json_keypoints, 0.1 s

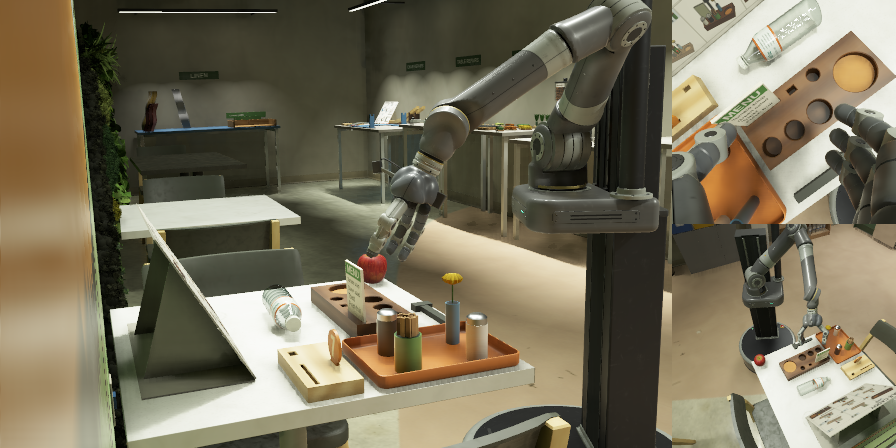R 491 337 897, 48 2 -88, -28 -95 -18, 106, tips 0 -66 176, 30 63 178, 0 63 179, -30 63 178. Base. Camera 482 1778 1214, 7 -98 -18, -100 -7 -3
{"arm": {"points": [434.4, 334.2, 1002.4, 508.8, 396.5, 907.9, 474.2, 277.8, 885.9], "thumb": [0.0, -65.7, 175.8], "index": [30.3, 63.2, 178.1], "middle": [0.0, 63.1, 178.5], "ring": [-30.3, 63.0, 178.1]}, "base": [0.0, 0.0, 0.000]}

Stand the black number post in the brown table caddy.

{"arm": {"points": [424.2, 319.5, 995.3, 498.3, 375.0, 896.2, 447.5, 261.4, 875.0], "thumb": [0.0, -66.5, 176.0], "index": [30.3, 63.3, 178.0], "middle": [0.0, 63.5, 178.5], "ring": [-30.3, 63.2, 178.0]}, "base": [-0.1, 0.0, 0.000]}
